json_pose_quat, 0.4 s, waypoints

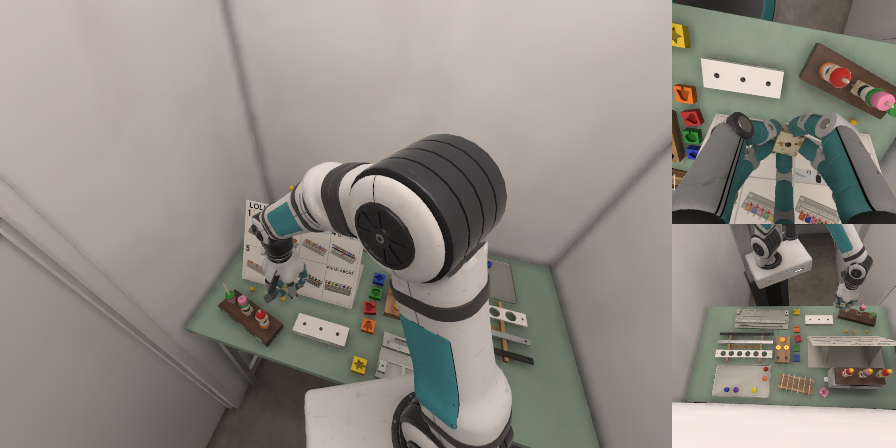R 440 251 209, 0 -1 -100, 94 34 0, 22, tips 0 -18 146, 19 -5 146, 13 18 147, -11 15 146, -17 -6 146. Base. Camera 21 177 878, 69 -10 -72, -14 -99 0
{"arm": {"position": [0.440, 0.251, 0.209], "rotation": [0.002, 0.575, 0.818, -0.003], "gripper": 0.022, "thumb": [0.000, -0.018, 0.146], "index": [0.019, -0.005, 0.146], "middle": [0.013, 0.018, 0.147], "ring": [-0.011, 0.015, 0.146], "little": [-0.017, -0.006, 0.146]}, "base": [0.000, 0.000, 0.000]}

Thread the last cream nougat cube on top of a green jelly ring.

{"arm": {"position": [0.501, 0.407, 0.209], "rotation": [0.000, 0.606, 0.795, 0.000], "gripper": 0.008, "thumb": [0.001, -0.008, 0.141], "index": [0.004, 0.002, 0.137], "middle": [0.002, 0.001, 0.136], "ring": [-0.001, 0.003, 0.137], "little": [-0.007, 0.001, 0.140]}}
